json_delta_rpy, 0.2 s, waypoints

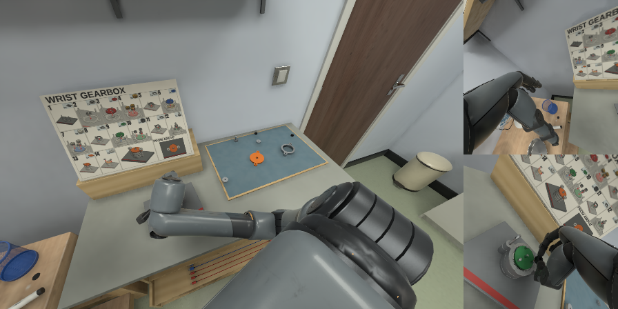R 494 -85 79, 9 -18 -98, 99 -7 11, 3, tips 17 32 108, 25 57 109, 6 45 63, -14 43 57. L 480 218 432, 0 0 -100, -92 -40 0, 96, tips 17 13 122, 29 -106 123, 6 -107 125, -18 -107 121. Base. Head -38 45. Camera 114 -51 602, 55 -44 -71, -62 -78 0

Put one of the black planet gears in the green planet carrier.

{"right": {"position": {"x": 0.0, "y": 0.2, "z": -5.0}, "grip": 0.00, "thumb": {"thumb_x": 1.7, "thumb_y": 4.4, "thumb_z": -1.9}, "index": {"index_x": 0.0, "index_y": -4.9, "index_z": -2.8}, "middle": {"middle_x": 0.0, "middle_y": 0.0, "middle_z": -0.1}, "ring": {"ring_x": 0.1, "ring_y": 0.1, "ring_z": 0.0}}, "left": {"position": {"x": 0.1, "y": 0.2, "z": 0.0}, "rotation": {"roll": 0.0, "pitch": 0.0, "yaw": -0.1}}}
